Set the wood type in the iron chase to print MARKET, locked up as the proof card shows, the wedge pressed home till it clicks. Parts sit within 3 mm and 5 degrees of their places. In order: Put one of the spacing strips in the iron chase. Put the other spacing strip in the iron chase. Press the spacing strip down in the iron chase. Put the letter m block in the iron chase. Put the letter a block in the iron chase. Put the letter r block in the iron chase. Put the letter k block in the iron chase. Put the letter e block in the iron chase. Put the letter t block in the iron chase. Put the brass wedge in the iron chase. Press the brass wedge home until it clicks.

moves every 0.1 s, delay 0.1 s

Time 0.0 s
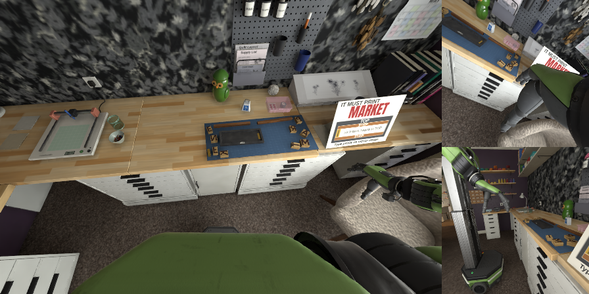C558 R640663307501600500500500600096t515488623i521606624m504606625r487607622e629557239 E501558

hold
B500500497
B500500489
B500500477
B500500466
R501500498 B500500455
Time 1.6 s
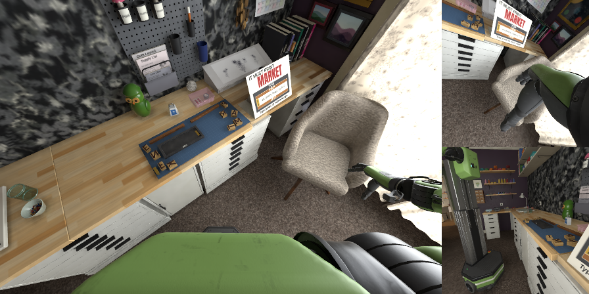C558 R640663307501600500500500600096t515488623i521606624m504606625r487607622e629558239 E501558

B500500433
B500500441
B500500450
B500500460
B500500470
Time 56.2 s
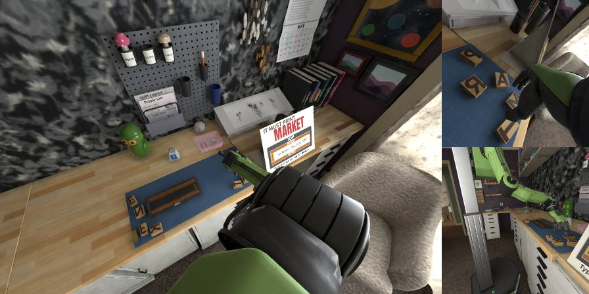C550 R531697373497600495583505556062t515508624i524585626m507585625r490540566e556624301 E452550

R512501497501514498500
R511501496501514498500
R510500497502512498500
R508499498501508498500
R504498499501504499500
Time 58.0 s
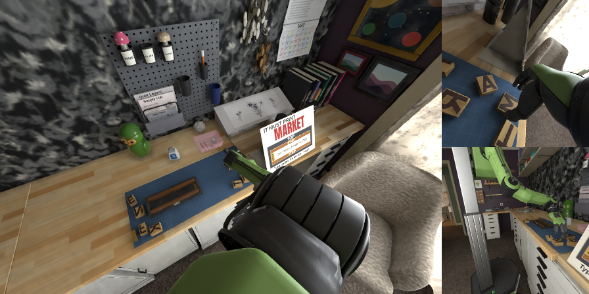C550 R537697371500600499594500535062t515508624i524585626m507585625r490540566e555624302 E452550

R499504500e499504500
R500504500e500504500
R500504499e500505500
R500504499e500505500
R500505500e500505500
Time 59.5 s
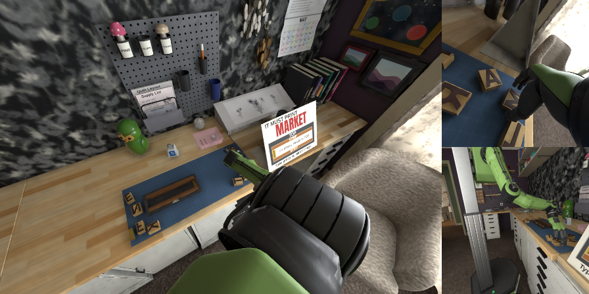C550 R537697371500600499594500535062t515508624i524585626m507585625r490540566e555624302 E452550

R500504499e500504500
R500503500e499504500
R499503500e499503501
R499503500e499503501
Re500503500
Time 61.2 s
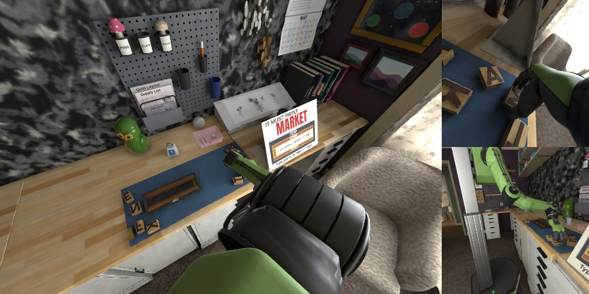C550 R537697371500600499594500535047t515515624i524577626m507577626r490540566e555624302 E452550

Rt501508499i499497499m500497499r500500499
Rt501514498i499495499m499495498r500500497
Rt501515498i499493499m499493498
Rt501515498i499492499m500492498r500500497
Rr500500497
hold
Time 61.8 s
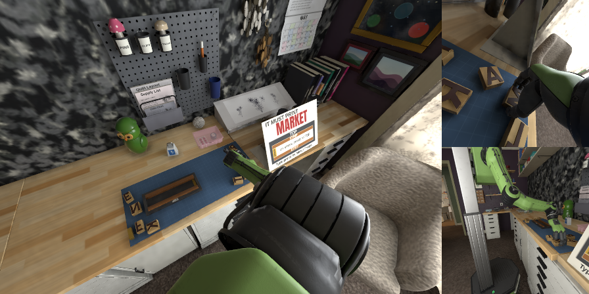C550 R537697371500600499594500535045t515517624i523577625m507577625r490540562e555624302 E452550

Ri500492499r500500497
hold
R499499500r500501497
R500493500e499494500
R500484500e500485500
R500477500r500501499e500479500
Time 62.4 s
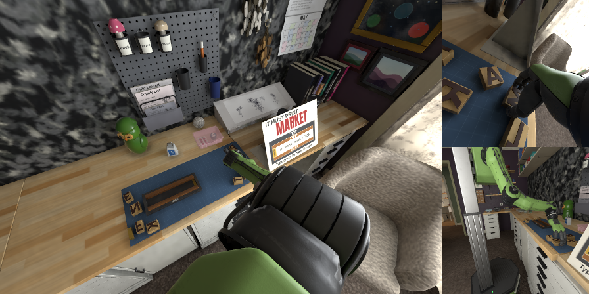C550 R537697371500600499594500535045t515517624i524577625m507577625r490541557e555623302 E452550

R500476499e500478500
R501479499e499478500
R501486500t500515497r500501499e499485500
R500495500
hold
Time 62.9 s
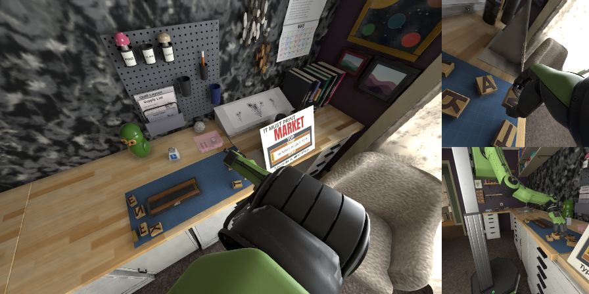C550 R538697371500600499594500535045t515517624i524577625m507577625r490542556e555624302 E452550

hold
hold
hold
B500500504
B500500514
B500500526
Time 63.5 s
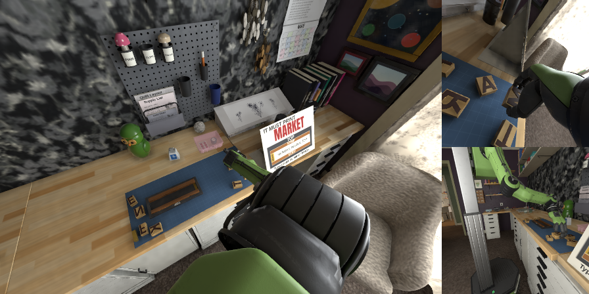C550 R537697371500600499594500535045t514517624i524577625m507577625r490543556e554624303 E452550

B500500538
R498499500 B500500548
B500500557
B500500565
R499500500 B500500571
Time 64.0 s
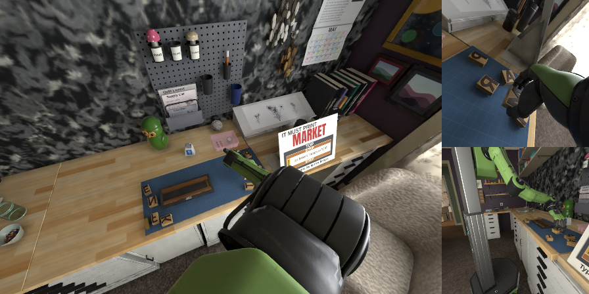C550 R537697371500600499594501535045t514517624i524577625m507577625r490543556e553624303 E452550

B500500576
Rt502515498 B500500578
B500500580
B500500579
B500500577
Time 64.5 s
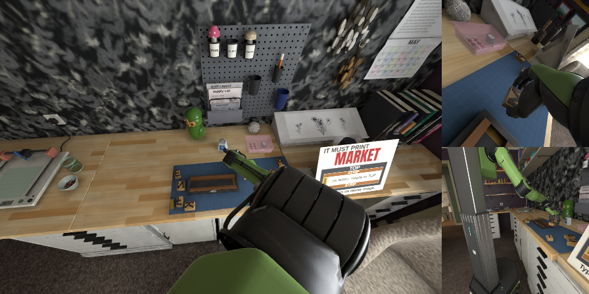C550 R537697371500600499594501535045t515517624i524577625m507577625r490543556e553624303 E452550

B500500572
B500500567
B500500558
B500500550
B500500539
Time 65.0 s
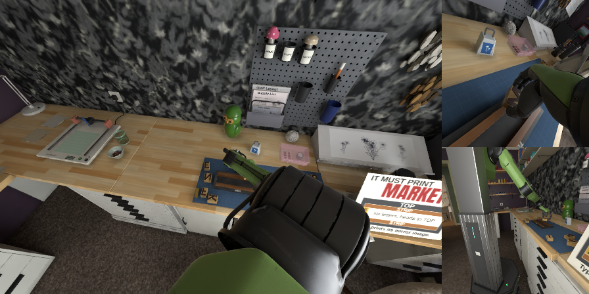C550 R537697371500600499594501535045t515517624i524577625m507577625r490543556e554624303 E452550

B500500529
R501500499 B500500517
hold
R501500500
hold
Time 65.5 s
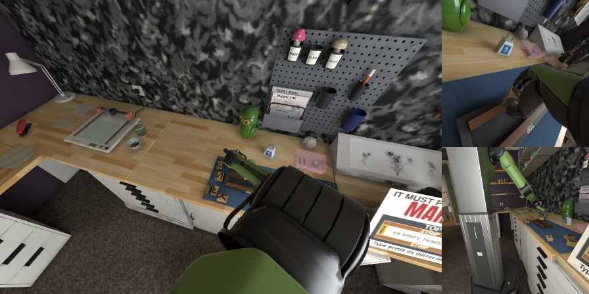C550 R537697371500600499594500535045t515517624i524577625m507577625r490543556e555624302 E452550

hold
hold
R504497504501497500500
R510495509503494499500
R515493515504490499500
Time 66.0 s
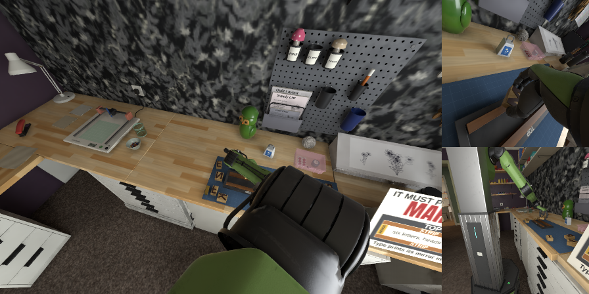C550 R540696373501600501592499539045t515517624i524577625m507577625r490543556e558623303 E452550

R517493519504487499500
R518491519505486498500
R517490518505486498500
R514488516504486498500
R512487516504486497500
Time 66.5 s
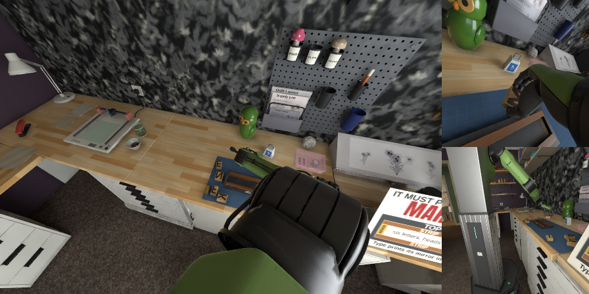C550 R547691383502600509579493560045t515517624i524577625m507577625r490543556e568617304 E452550

R509486515504486497500
R508487514503486498500
R506487513503485497500
R505487512503485497500
R503487511502486497500
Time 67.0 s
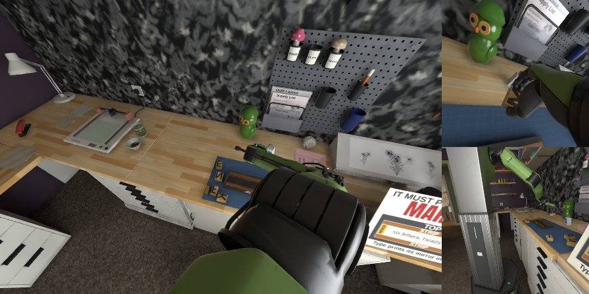C550 R551684391504599516560485579045t515517624i524577625m507577625r490543556e576608306 E452550

R501488510502486497500
R499488510502485497500
R498488509502485497500
R497488507502486497500
R496489506501486497500
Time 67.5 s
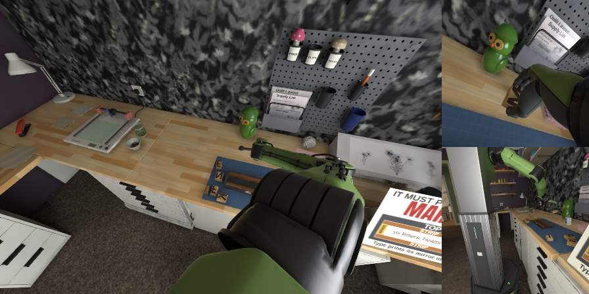C550 R550678395505598520536480591045t515517624i524577625m507577625r490543556e582600309 E452550

R495490505501485497500
R494491504501485497500
R493492502500485497500
R492491501500486497500
R491492500500486497500
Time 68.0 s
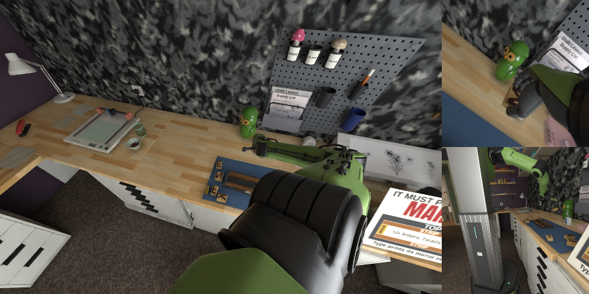C550 R546673396505597522509478597045t515517624i524577625m507577625r490543556e586592312 E452550

R491492500500485498500
R490493498500485498500
R490493496499485497500
R490494496499486497500
R491495495499486497500
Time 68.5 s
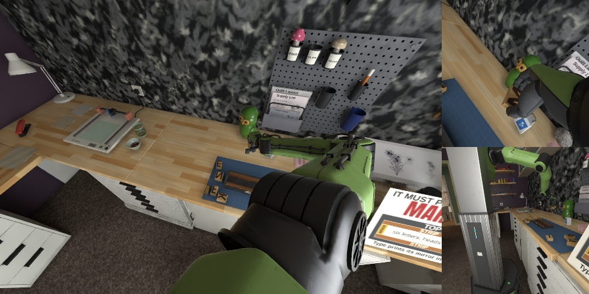C550 R540670395504597522481479596045t515517624i524577625m507577625r490543556e588584315 E452550

R490495494499485497500
R489495493498485498500
R489496491498486498500
R489497490498486498500
R488497490498485498500
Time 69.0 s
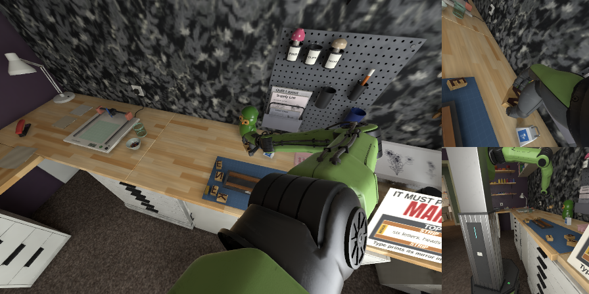C550 R535668390503598520455483588045t515517624i524577625m507577625r490543556e588577319 E452550

R488496489498485498500
R488497488498485497500
R489498487497485497500
R489499486497486498500
R489499485497486499500
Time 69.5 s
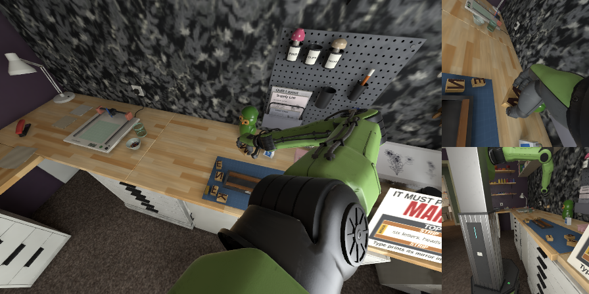C550 R529667382502599517432489573045t515517624i524577625m507577625r490543556e587570323 E452550

R489499483496486499500
R489499482496486498500
R490499481496485498500
R491500481496485499500
R491500480496486499500
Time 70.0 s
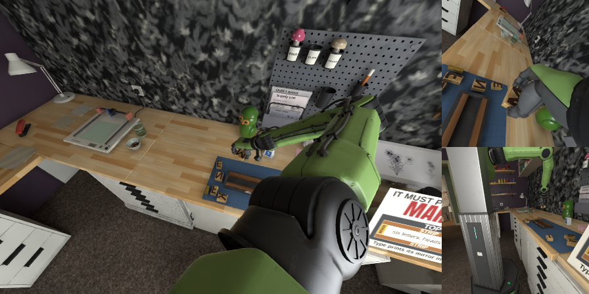C550 R524667372501599510415495552045t515517624i524577625m507577625r490543556e584563328 E452550

R492500479495486499500
R493500478495486499500
R493500478495486500500
R494499482496489500500
R496500487497492500500
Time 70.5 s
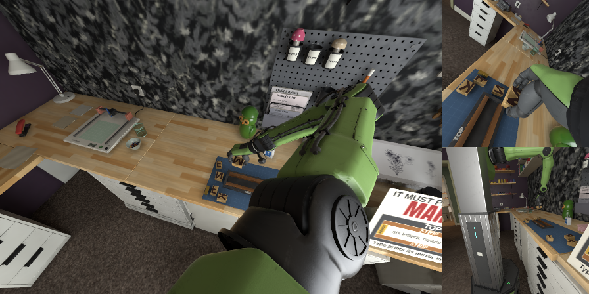C550 R521667360501600503405500530045t515517624i524577625m507577625r490543556e580559331 E452550

R498500493498496500500
hold
hold
hold
R500501500
R500506500e499505501
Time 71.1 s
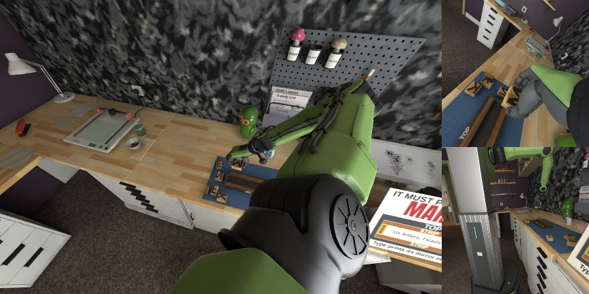C550 R520667358500600501404500527045t515517624i524577625m507577625r490543556e580558332 E452550

R500513500e499512501
R500519500e500519500
R500525500e501522499
R499529500e503525497
R499527500e502524499
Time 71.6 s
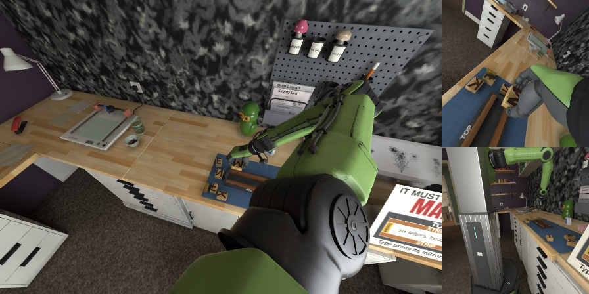C550 R521668358501600501404500527045t515517624i524577625m507577625r490543556e580559331 E452550

R498526501e500522500
R498527502e500522500
R498527501e500523500
R498527501499499500500e500522500
R498525501e499522501
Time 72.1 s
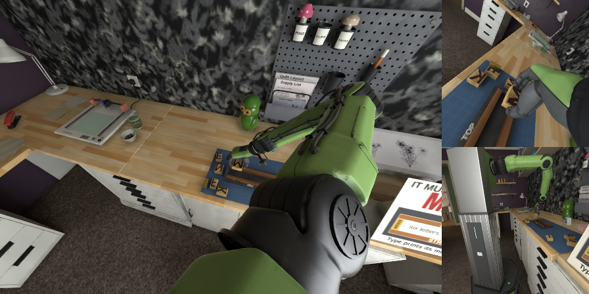C550 R521668358501600502404500527045t515517624i524577625m507577625r490543556e580559331 E452550

R497526502e500522500
R498526502e500522500
R498523501e499521501
R498517501e497517503
R498509501e498509502
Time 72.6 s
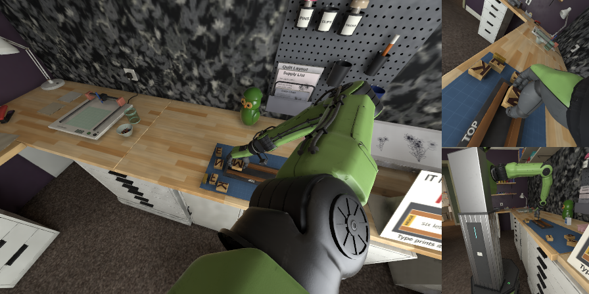C550 R520667358501600501404500527045t515517624i524577625m507577625r490543556e579558332 E452550

hold
hold
hold
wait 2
R500500499500501500500
hold
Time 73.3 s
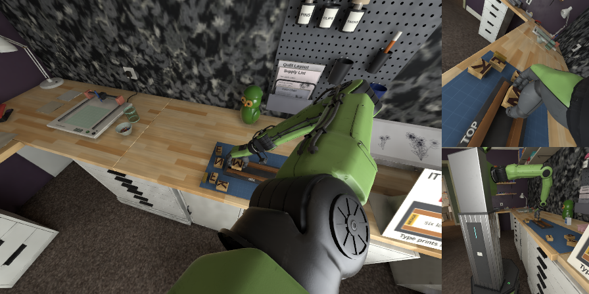C550 R520667358501600501404500527045t515517624i524577625m507577625r490543556e579558332 E452550

hold
R500500500
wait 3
R500501500
R500502500
R500503500
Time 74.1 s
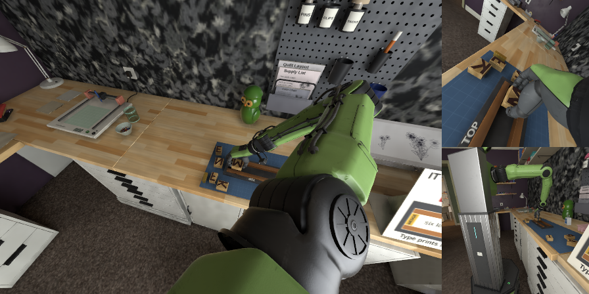C550 R520667358501600501404500527045t515517624i524577625m507577625r490543556e580558332 E452550

R500503499
R500504499
R500504500
R500504500
R500505500
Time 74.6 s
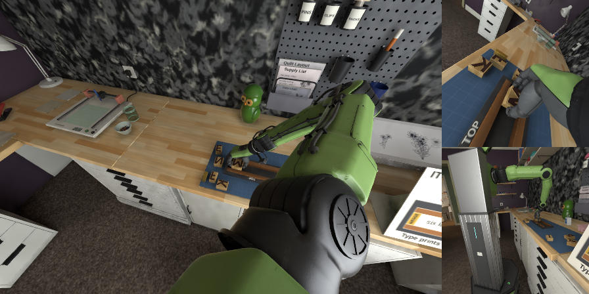C550 R520667358501600501404500527045t515517624i524577625m507577625r490543556e580558332 E452550

R500505499
R500504500
R500504500
R499504500
R499503500
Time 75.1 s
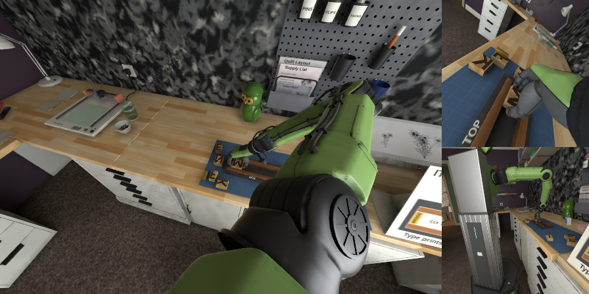C550 R520667358501600501404500527045t515517624i524577625m507577625r490543556e580558332 E452550

R500502500
hold
R500501500
hold
hold
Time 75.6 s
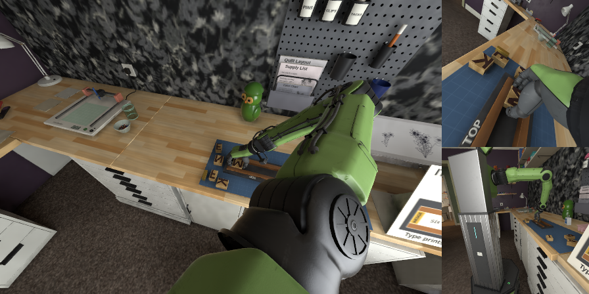C550 R520667358501600501404500527045t515517624i524577625m507577625r490543556e580558332 E452550

hold
Rt500512498i499494499m499495499
Rt500505500i500498500m500498500
Rt500499500i500501500m500501500
Rt500498500i500502500m500502500
Rt500497500i500503500m500503500
Rt500497500i500503500m500503500
Rr500500501
Rr500498505
Rr500499505
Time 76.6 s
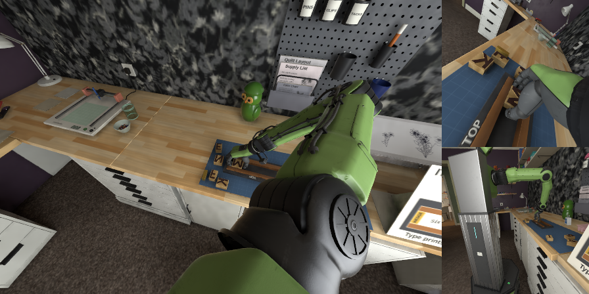C550 R520667358501600501404500527054t515512624i524581625m507581625r490543556e580558332 E452550

Rr500499505
Rr500499505
Rr500499505
hold
hold
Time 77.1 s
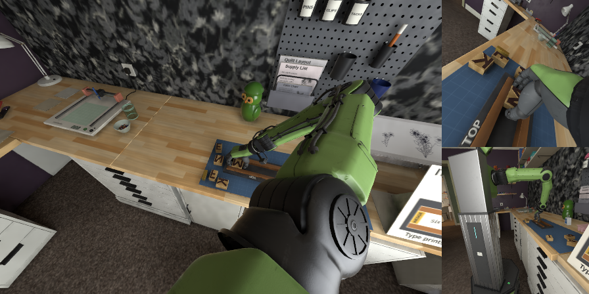C550 R520667358501600501404500527054t515512624i524581625m507581625r490540565e580558332 E452550

R500497499e500497500
R500491499e500491500
R500484499e500484500
R500478500e499479501
R500473500e498476502
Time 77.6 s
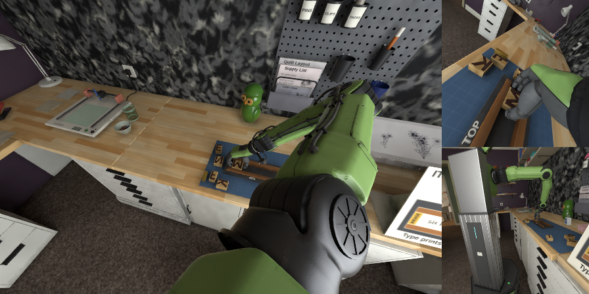C550 R520667358501600501404500527054t515512624i524581625m507581625r490540566e580557332 E452550

R500470500e497475503
R501473499e498476501
R502474498e500477500
R502473498e500478500
R502472498e499477501
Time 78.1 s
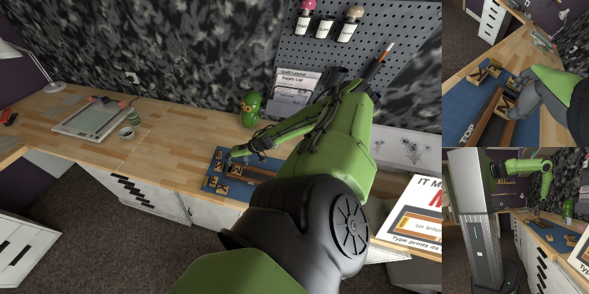C550 R520667358500600500404500527054t515512624i524581625m507581625r490540566e579557333 E452550

R502473498e500477500
R502474498e500478500
R502474498e500478500
R502475498e500478500
R501478498e502479498
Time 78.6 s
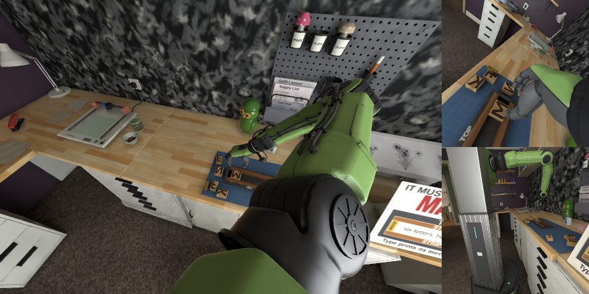C550 R520667358500600500404500527054t515512624i524581625m507581625r490540566e579557333 E452550

R501485498e502485498
R501493499e501493499
hold
hold
R499500501
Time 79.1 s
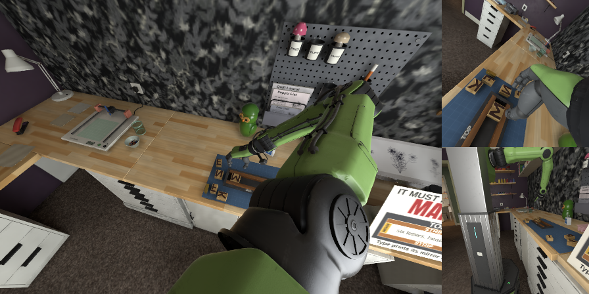C550 R521667358501600501404500527054t515512624i524581625m507581625r490540566e580559332 E452550

hold
Rt500498500i500502500m500502500
R500500502501503500500
R501502505502507501500
R502503508503512502500
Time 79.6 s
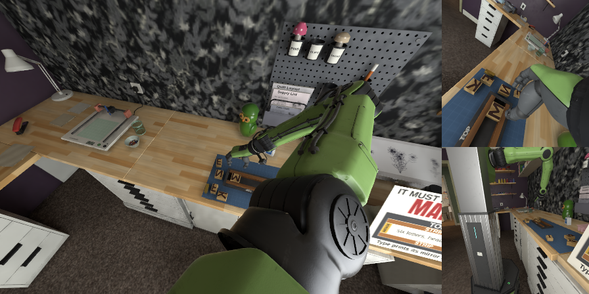C550 R521668359500600502405500532058t515510624i524583625m507583625r490540566e581560331 E452550

R502503509504516503500
R502504508504518503500
R502504507503518503500
R502504508503518503500
R502505508503518503500
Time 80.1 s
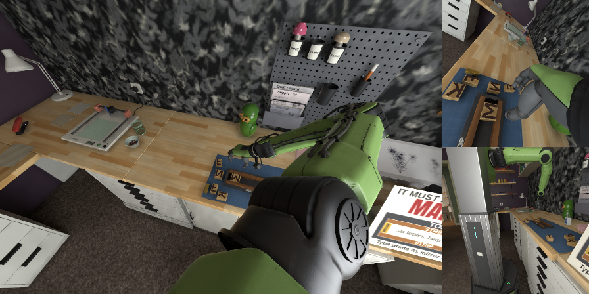C550 R521670365497600508420492560058t515510624i524583625m507583625r490540566e588569322 E452550

R502505507502518503500
R502505506501518504500
R502506507501518503500
R503506508501518503500
R503506507501518503500
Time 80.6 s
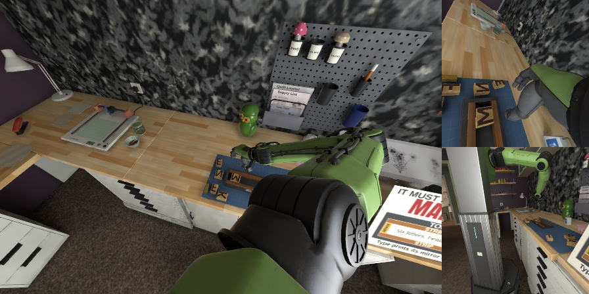C550 R522672370494599512445487583058t515510624i524583625m507583625r490540566e591582314 E452550

R503507506500518503500
R502507506500519503500
R503507508500518503500
R502507508499518503500
R502507507499518503500
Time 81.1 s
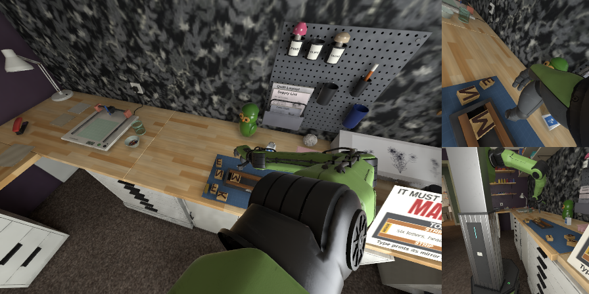C550 R523676375493599514480485597058t515510624i524583625m507583625r490540566e589595306 E452550

R501507507499518503500
R501507508499518503500
R501507508499518503500
R502506509498518503500
R503507509498518503500
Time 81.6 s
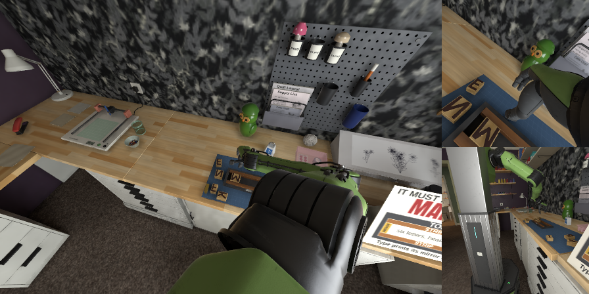C550 R524680379491599513511488599058t515510624i524583625m507583625r490540566e582606303 E452550

R503507508498518503500
R503507508498518503500
R503506509498518502500
R503507509498518502500
R502507508498518502500
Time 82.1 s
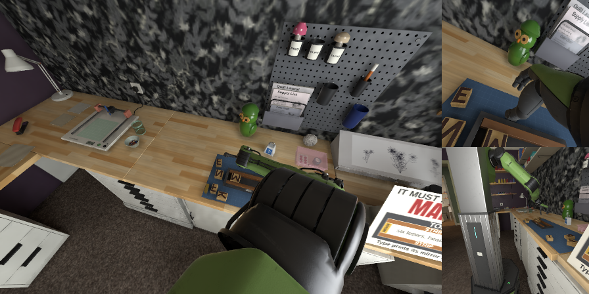C550 R526684385491599512543493590058t515510624i524583625m507583625r490540566e572614303 E452550

R503506508498518502500
R504505508498518502500
R504504508498518502500
R503504508498519501500
R502504507497519501500
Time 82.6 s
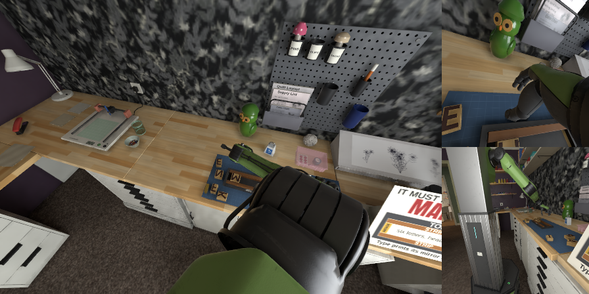C550 R529687389491599511571499570058t515510624i524583625m507583625r490540566e561619306 E452550

R501503506498518501500
R502502506498518501500
R502502505498518501500
R502501505498518501500
R501500504497518500500
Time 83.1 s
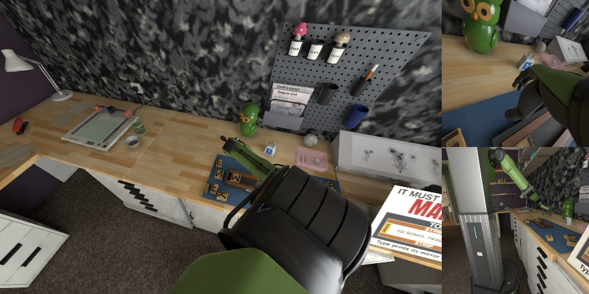C550 R531689393492599510591503542058t515510624i524583625m507583625r490540566e549620312 E452550

R501499503497518500500
R501498503497518500500
R501497502497518499500
R499496500497518499500
R498495498497518499500
